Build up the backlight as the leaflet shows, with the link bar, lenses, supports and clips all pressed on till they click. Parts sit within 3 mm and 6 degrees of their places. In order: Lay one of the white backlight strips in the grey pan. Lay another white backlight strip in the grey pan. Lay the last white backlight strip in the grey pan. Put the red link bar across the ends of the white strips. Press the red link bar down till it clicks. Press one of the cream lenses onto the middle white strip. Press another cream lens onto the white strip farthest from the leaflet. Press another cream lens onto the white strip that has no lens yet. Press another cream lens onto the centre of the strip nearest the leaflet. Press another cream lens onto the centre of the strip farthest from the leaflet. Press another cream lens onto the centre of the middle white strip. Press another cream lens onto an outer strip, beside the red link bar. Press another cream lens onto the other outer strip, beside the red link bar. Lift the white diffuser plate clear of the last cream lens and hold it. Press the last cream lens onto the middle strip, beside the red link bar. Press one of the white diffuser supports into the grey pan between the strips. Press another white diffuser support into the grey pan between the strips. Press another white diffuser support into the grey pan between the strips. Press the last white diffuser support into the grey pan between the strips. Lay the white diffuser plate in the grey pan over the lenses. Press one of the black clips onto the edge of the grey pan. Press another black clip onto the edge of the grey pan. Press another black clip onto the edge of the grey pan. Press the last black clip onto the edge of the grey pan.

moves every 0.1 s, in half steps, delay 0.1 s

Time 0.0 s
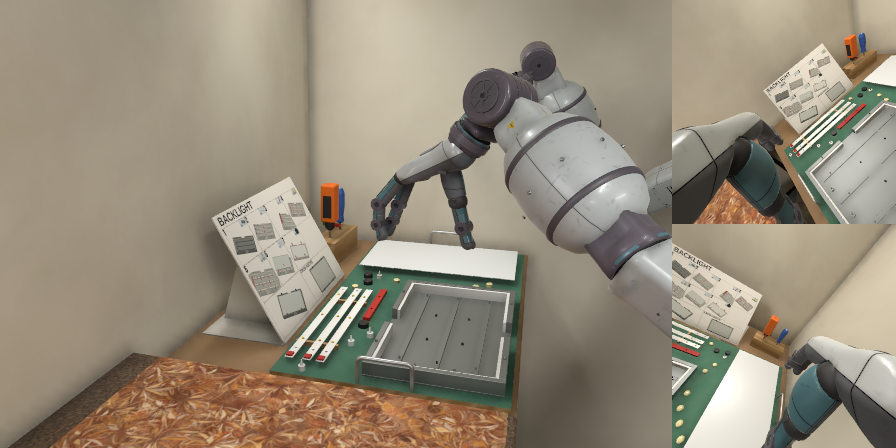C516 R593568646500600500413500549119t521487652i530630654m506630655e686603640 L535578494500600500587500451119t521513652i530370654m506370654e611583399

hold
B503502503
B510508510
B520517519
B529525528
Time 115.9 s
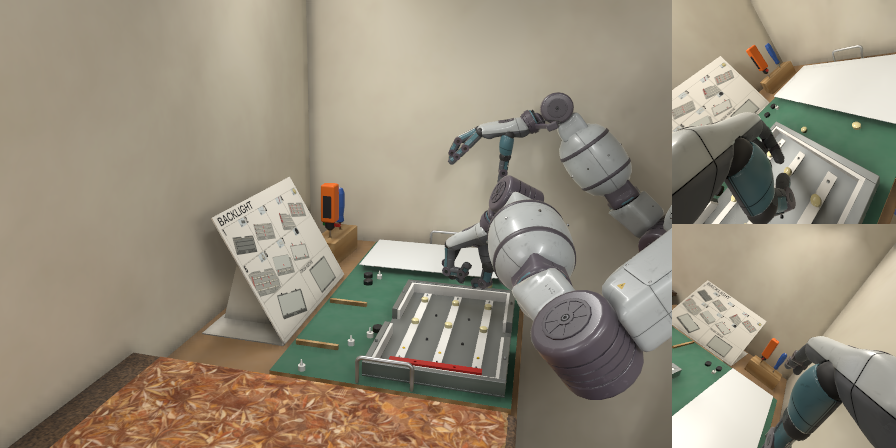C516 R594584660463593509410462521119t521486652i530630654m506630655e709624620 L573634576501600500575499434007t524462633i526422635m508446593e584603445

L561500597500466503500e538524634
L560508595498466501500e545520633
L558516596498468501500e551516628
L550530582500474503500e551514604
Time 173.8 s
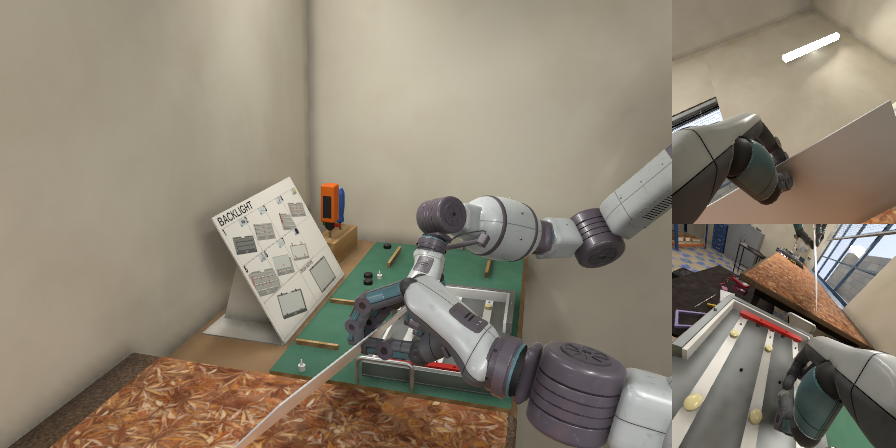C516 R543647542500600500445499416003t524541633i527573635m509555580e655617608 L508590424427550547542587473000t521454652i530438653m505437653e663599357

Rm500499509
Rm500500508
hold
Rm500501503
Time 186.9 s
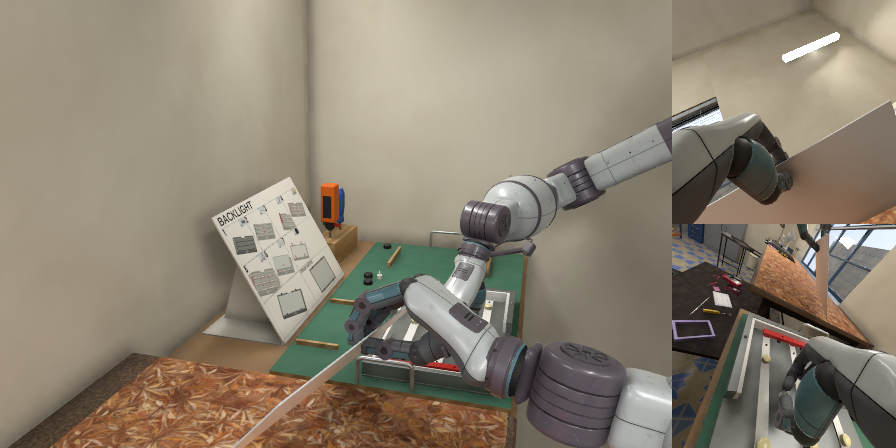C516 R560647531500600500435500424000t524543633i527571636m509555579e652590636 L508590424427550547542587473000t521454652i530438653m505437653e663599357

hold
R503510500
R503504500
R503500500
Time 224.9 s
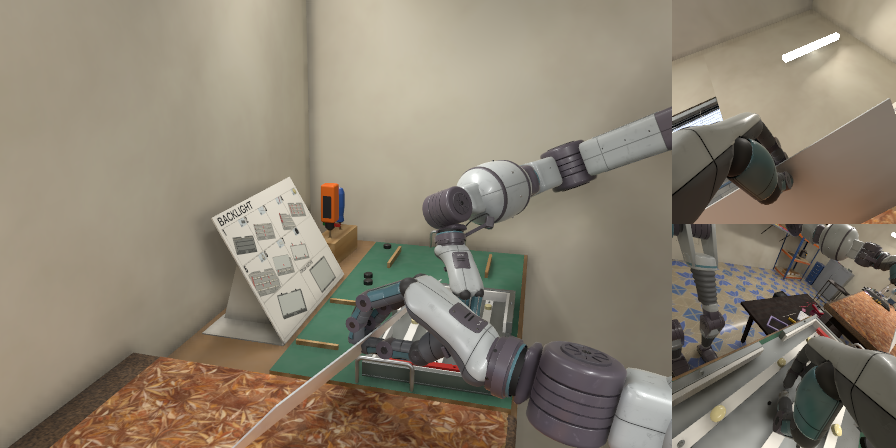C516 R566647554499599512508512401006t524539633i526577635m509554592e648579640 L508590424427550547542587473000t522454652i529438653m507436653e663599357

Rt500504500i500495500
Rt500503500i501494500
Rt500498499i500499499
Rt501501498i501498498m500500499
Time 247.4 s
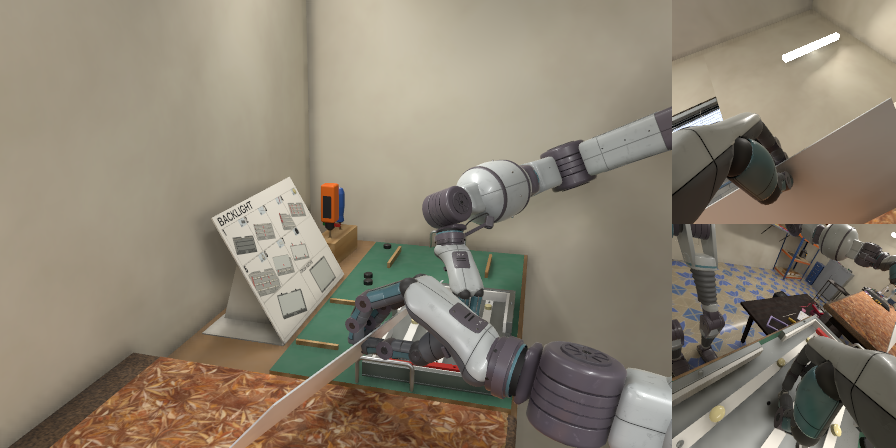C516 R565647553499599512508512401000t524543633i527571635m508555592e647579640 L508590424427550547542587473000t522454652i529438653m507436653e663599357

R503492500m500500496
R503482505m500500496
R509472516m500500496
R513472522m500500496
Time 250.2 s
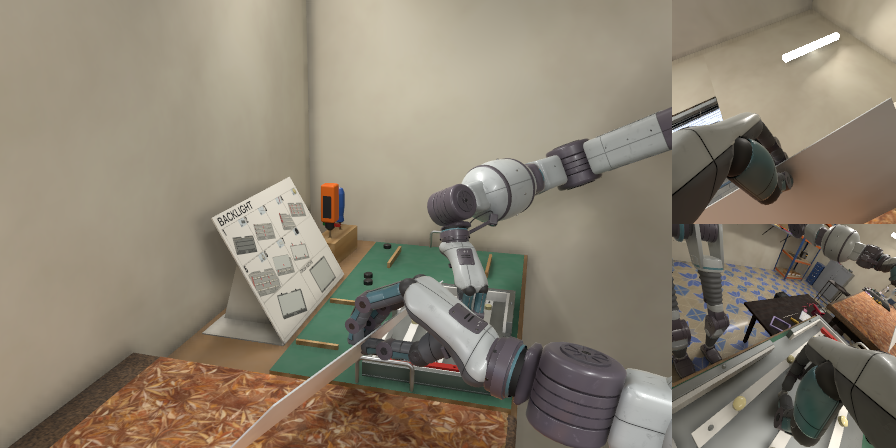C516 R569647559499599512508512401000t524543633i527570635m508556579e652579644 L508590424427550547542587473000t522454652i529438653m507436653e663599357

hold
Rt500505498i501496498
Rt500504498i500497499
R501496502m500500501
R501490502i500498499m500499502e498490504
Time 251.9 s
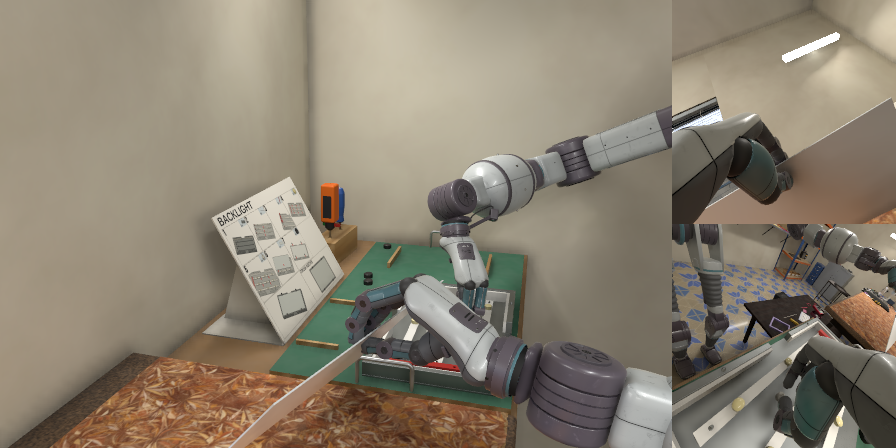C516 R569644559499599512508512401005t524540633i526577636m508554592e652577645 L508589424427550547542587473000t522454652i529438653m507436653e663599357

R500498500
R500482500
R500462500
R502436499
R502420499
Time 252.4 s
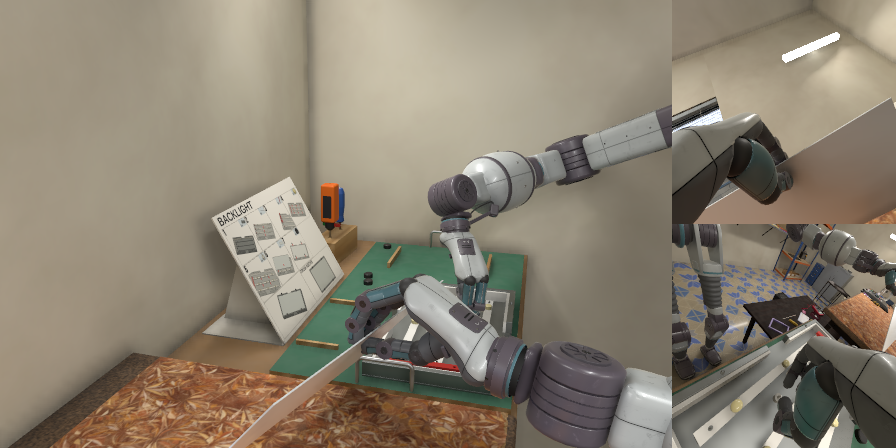C516 R569640559499599512508512401006t524539633i526577636m509554593e652575645 L508589424427550547542587473000t522454652i529438653m507436653e663599357

R500424500
R500442500e493472507
R502470499
hold
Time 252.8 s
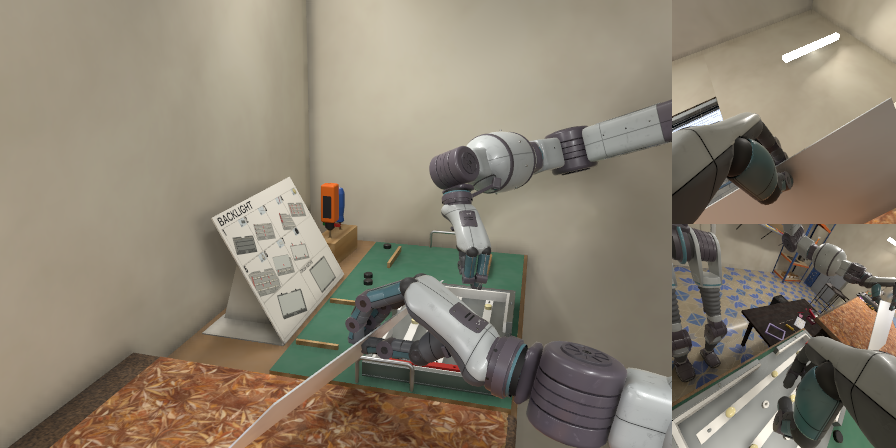C516 R569625559498599512508512401006t524539633i526577636m509554593e651569647 L508590424427550547542587473000t522454652i529438653m507436653e663599357

hold
hold
hold
R500500500e503526490
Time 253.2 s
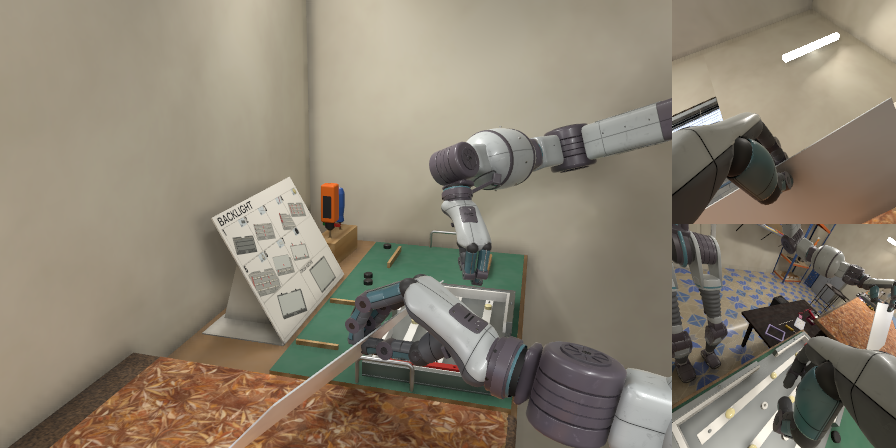C516 R569624559499599512508512401006t524539633i526577636m509554593e650569647 L508590424427550547542587473000t522454652i529438653m507436653e663599357

Re511554480
Re512568472
Re511566468
Re510566466
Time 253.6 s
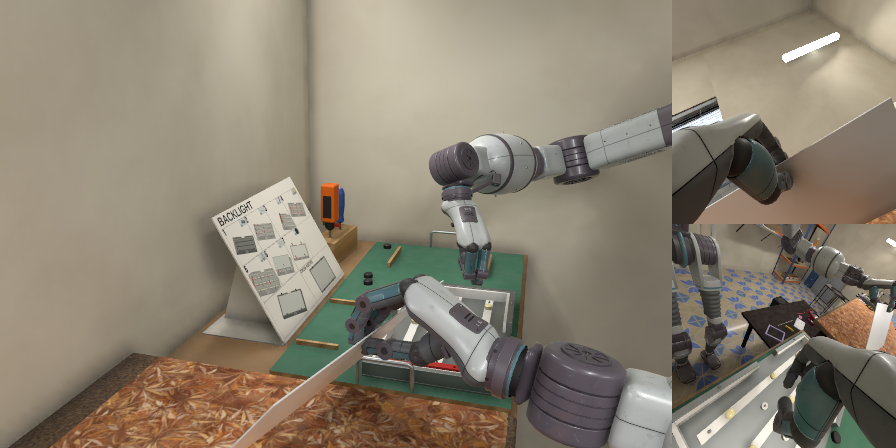C516 R569624559499599512508512401006t524539633i526577636m509554593e652578644 L508590424427550547542587473000t522454652i529438653m507436653e664599357

Re508566463
Re507566458
Re505564452
Re505562448
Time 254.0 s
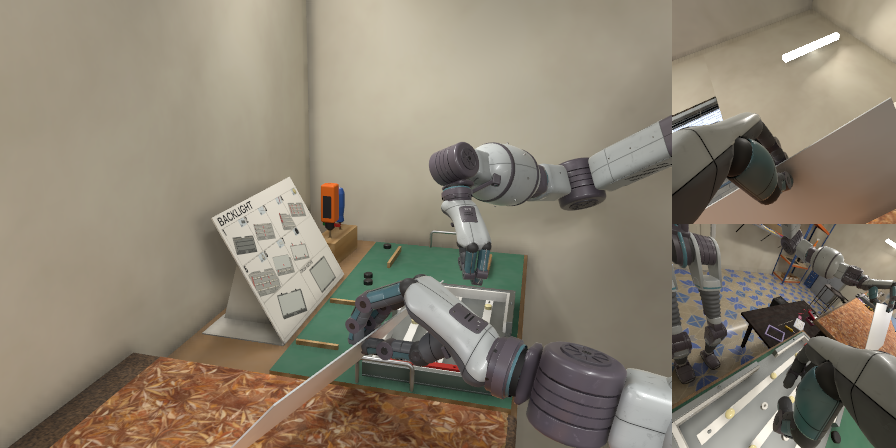C516 R569624559499599511508511401006t524539633i526577636m509554593e654592636 L508590424427550547542587473000t522454652i529438653m507436653e664599357

Re504562443
Re502560440
Re499558437
R499500498e499554432
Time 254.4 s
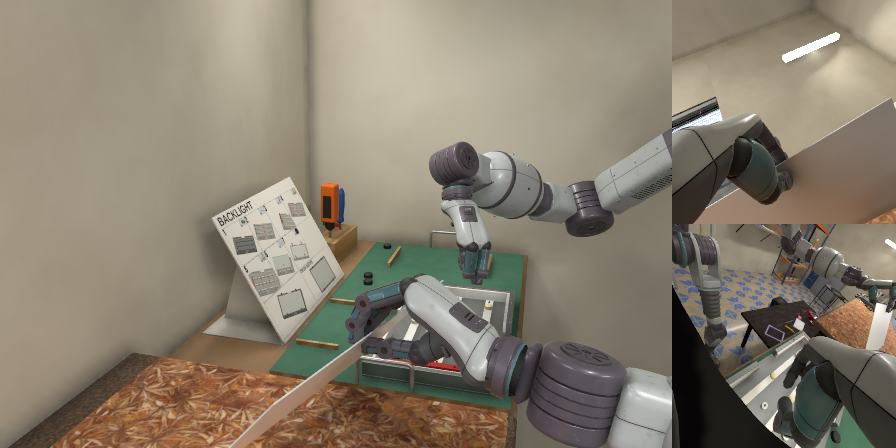C516 R569624559499599511508511401006t524539633i526577636m509554593e656605624 L508590424427550547542587473000t522454652i529438653m507436653e663599357

Re496550429
Re497542436
hold
hold
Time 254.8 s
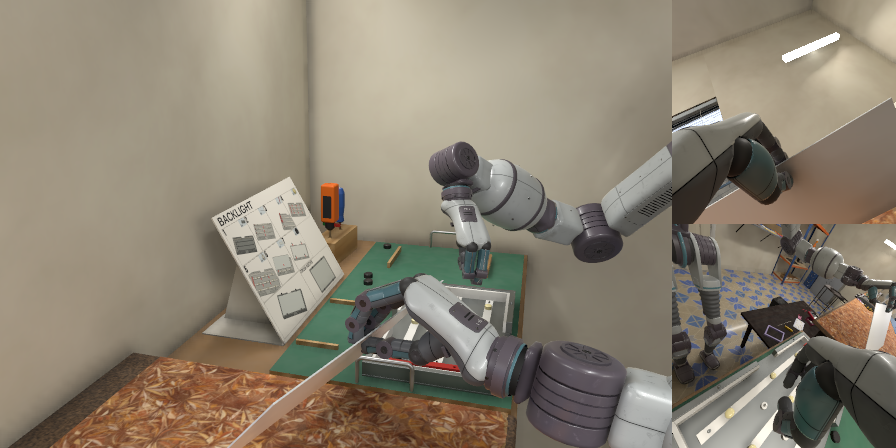C516 R569624559499599511508511401006t524539633i526577636m509554593e656616610 L508590424427550547542587473000t522454652i529438653m507436653e663599357

hold
hold
hold
R505494514498508501500e512494521
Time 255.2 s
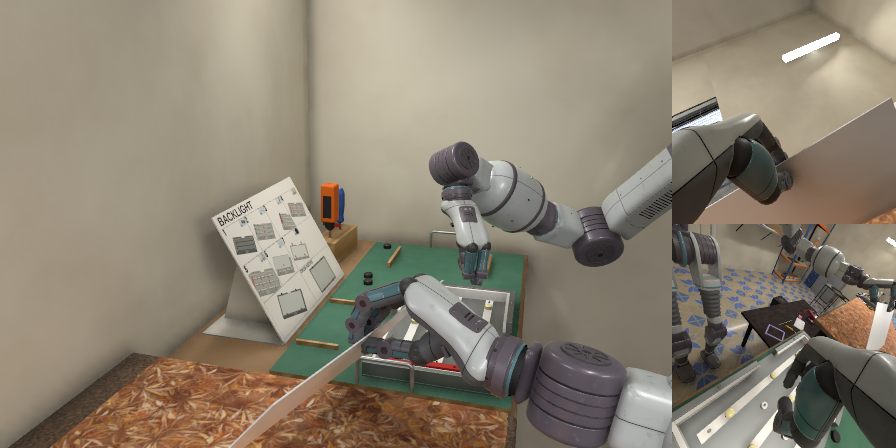C516 R569624559499599512508512401006t524539633i526577636m509554593e656617609 L508590424427550547542587473000t522454652i529438653m507436653e663599357

R507486531498516504500e530482550
R512480552495526506500e549470576
R518476563491532509500e563474575
R521476568491534509500
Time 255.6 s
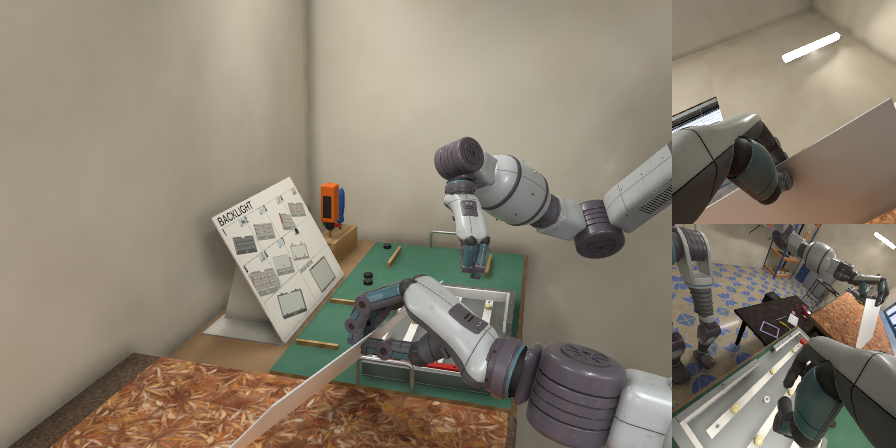C516 R570621564498599511496511401006t524539633i526577636m509554593e661613619 L508589424427550547542587473000t522454652i529438653m507436653e663599357

R520474567491534509500
R517472566491536509500
R518474568492536510500
R517474569494534509500
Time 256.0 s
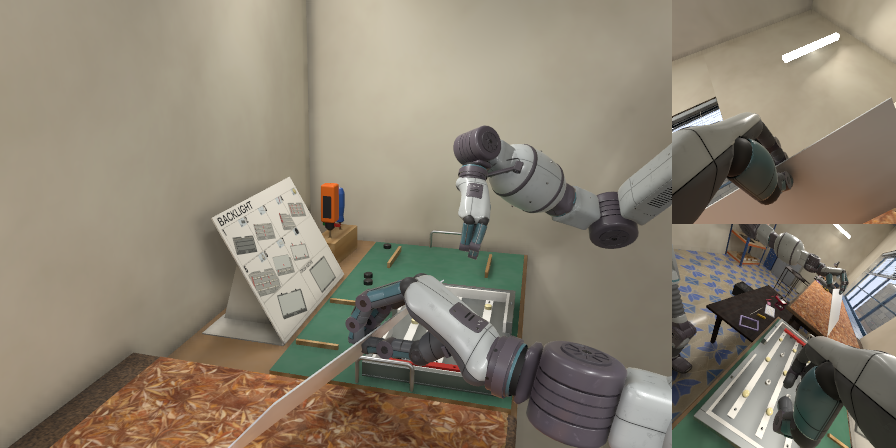C516 R574616579494600505470503405006t524539633i526577636m509554593e676612628 L508590424427550547542587473000t522454652i529438653m507436653e664599357

R517474569493534507500e560502516
R517476569493534507500e560504512
R517478566494534509500e561504511
R517476566494534509500e559502510
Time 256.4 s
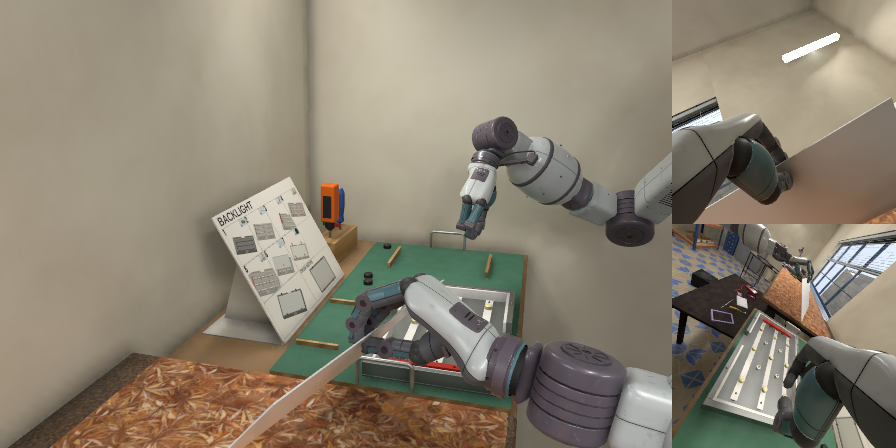C516 R578610593488599502447496415006t524539633i526577636m509554593e689612632 L508589424427550547542587473000t522454652i529438653m507436653e664599357

R517474566494534509500e556502507
R518474568494534509500e554502504 Lt504475490i500519490
R518474568494534509500e550504499
R517476566493536507500
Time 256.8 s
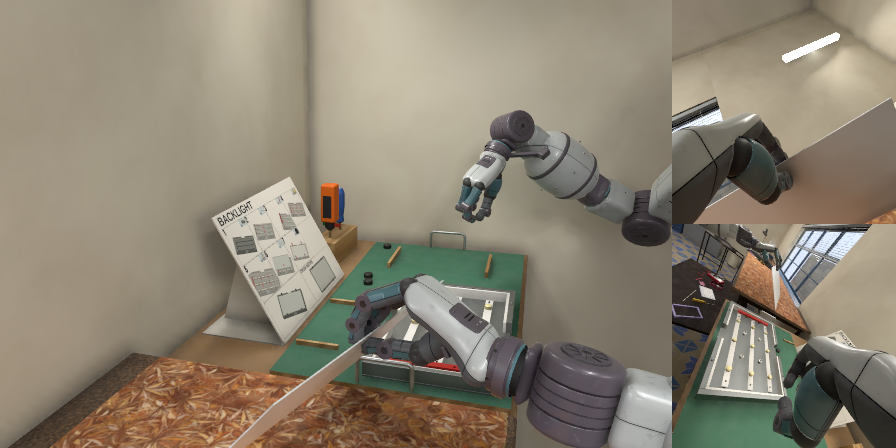C516 R581604608482598501428488432006t524539633i526577636m509554593e701613634 L508589424427550547542587473000t522454652i529438653m507436653e664599357

R516474565493536507500 Li500520489
R516474565494534509500
R517474566494534509500
R517476566494534509500e527512486 Li498517492
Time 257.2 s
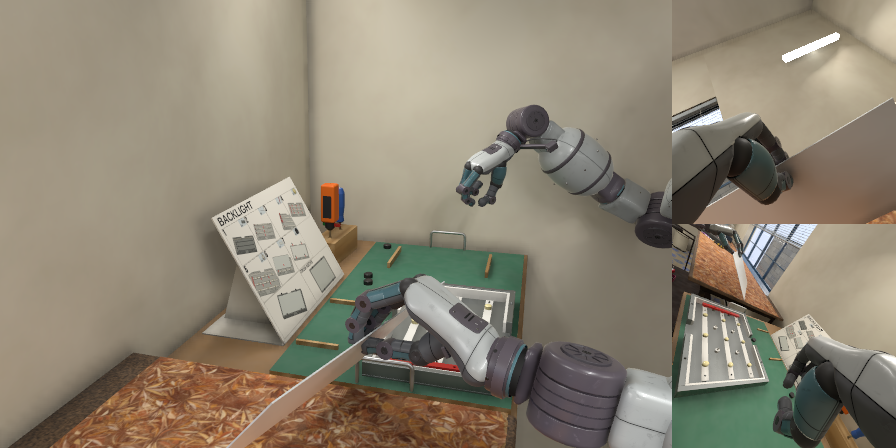C516 R584599622477597501414479454006t524539633i526577636m509554593e710614633 L508590424427550547542587473000t522454652i531438653m507436653e664599357

R518476568494536509500e520514483
R517476566494536509500e518514485 Li497515493
R516476565496534508500e514510485 Li495513494
R516476564495534506500
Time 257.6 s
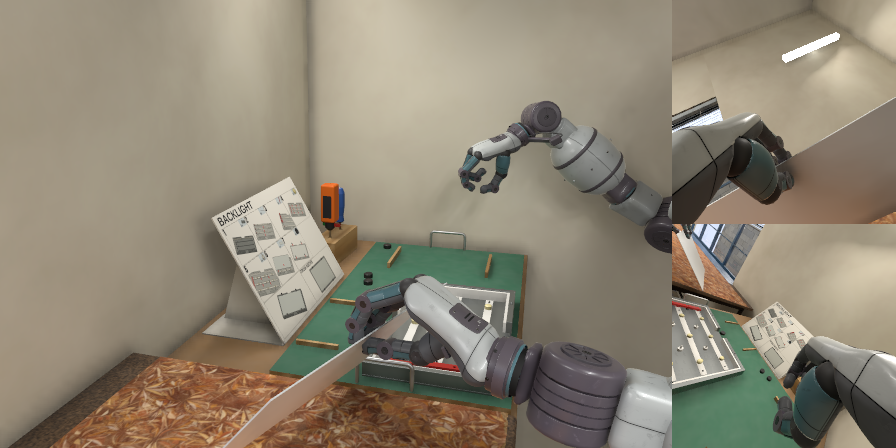C516 R588593636471596502406472479006t524539633i526577636m509554593e716616630 L508590424427550547542587473000t523454652i533438653m507436653e663599357

R517474566493536507500 Li498519490
R517476566494536509500 Lt504474490i499524488m500511495
R516476565496534508500
R514480554495528506500 Li497519491m500510495
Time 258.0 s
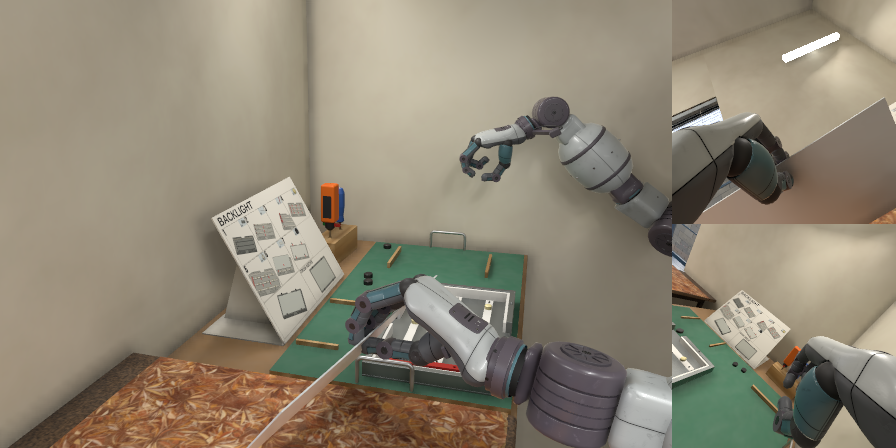C516 R591588651466594505406466505006t524539633i526577636m509554593e718618627 L508590424427550547542587473000t523454652i531438653m506437653e664599357

R510484539496522505500e490510490
R505490521500514503500 Lt503472489m501507496
hold
R500500500
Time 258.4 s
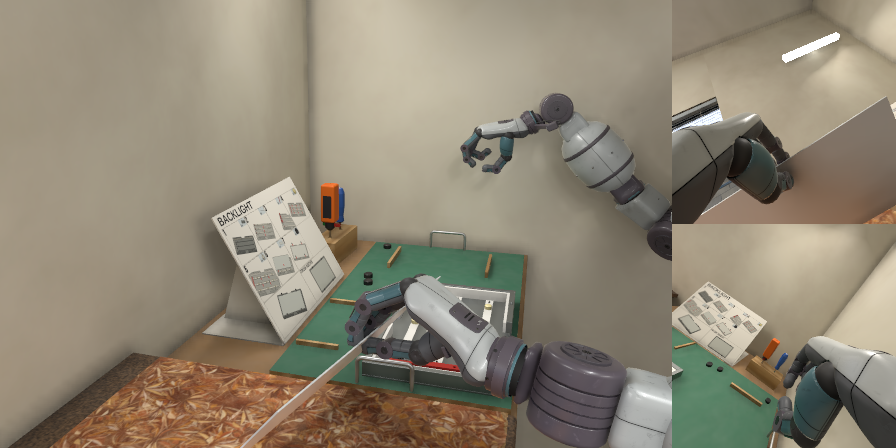C516 R594584660463593508410463521006t524539633i526577636m509554593e716620626 L508590424427550547542587473000t523454652i531438654m504437653e663599357

hold
hold
hold
L506500508
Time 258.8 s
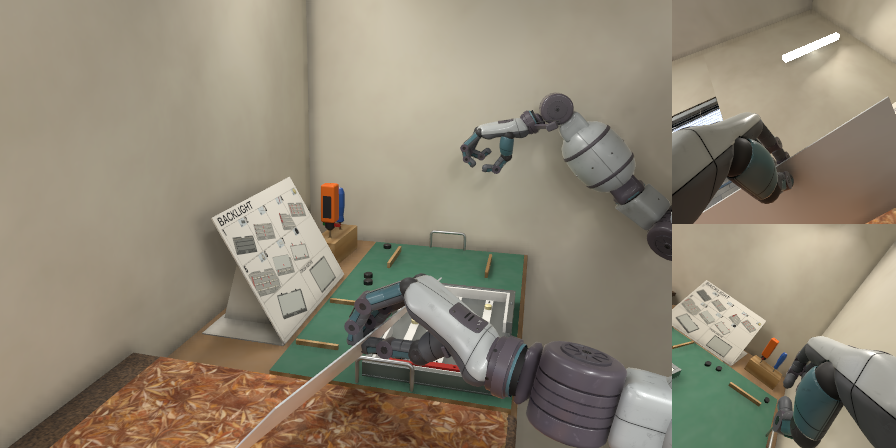C516 R594584660464593508410463522006t524539633i526577636m509554593e716620626 L508590424427550547542587473000t523454652i531438654m505437653e663599357

L511500519501498502500
L519498533502498503500
L527498545503496505500
L535500556503494508500
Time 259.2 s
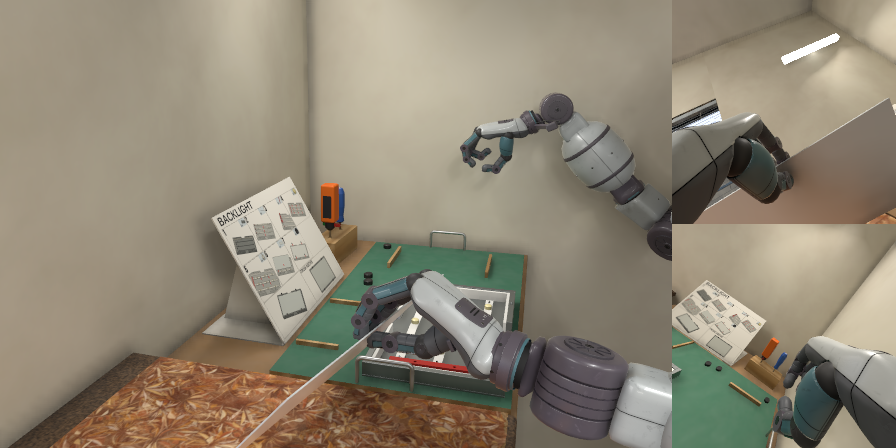C516 R594584660464593509410463522006t524539633i526577636m509554593e716620626 L510589429426549546542587474000t523454652i531438654m505437654e665600357

L541502569503494508500t503473489i497520490m502509495
L546502580505494507500
L551500586506494508500
L552500588504494509500e523542540
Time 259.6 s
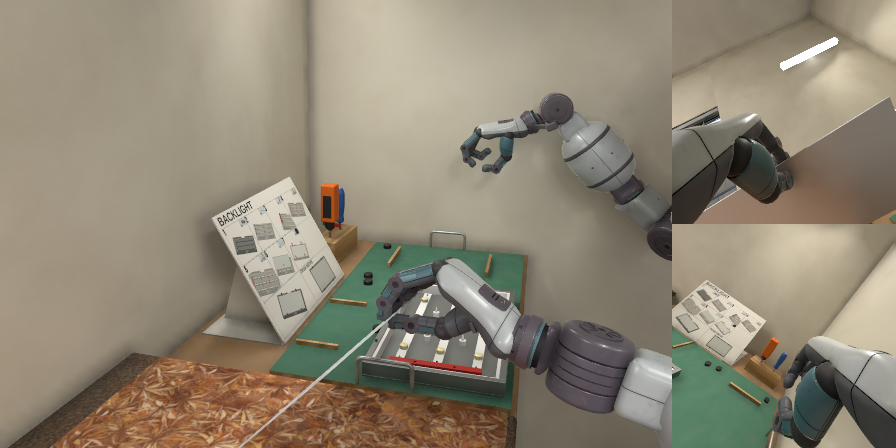C516 R594584660464593509410463522006t524539633i526577636m509554593e716620626 L519590445422544544539590479000t523454652i531438654m505437654e670605361

L553500590504492509500m501510494e522546545
L553498590504494509500e519546548
L553500590505494507500e517546549
L552500588505494507500e515544548
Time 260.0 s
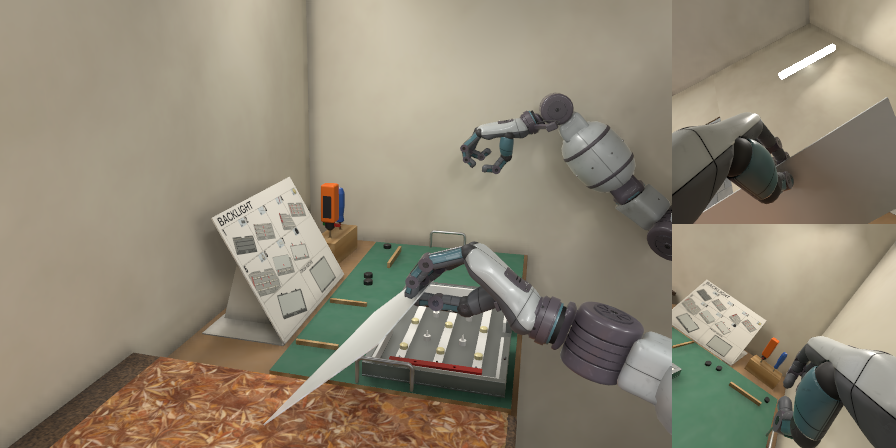C516 R594584660464593509410463522006t524539633i526577636m509554593e716620626 L530590463417538540534592483000t523454652i531438654m505437653e674613369

L552502588503496505500e511542551
L552500588502496503500e509538550
L552498588501496502500e504536551
L552500588500496500500e499534550
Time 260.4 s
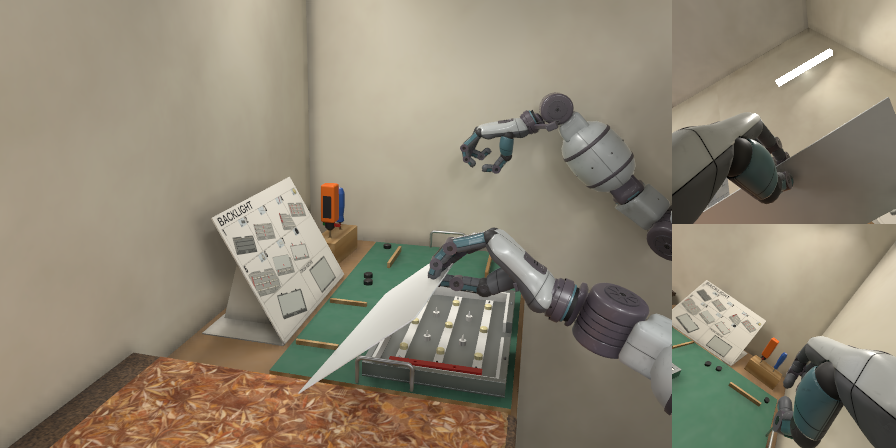C516 R594584660464593509410462521006t524539633i526577636m509554593e716620626 L541590482414535537532594487000t523454652i531438654m505437653e676622379

L551502589e494534551
L551498589500498497500e491532550
L551502586499498496500e490530556
L552502588498498494500e495532562
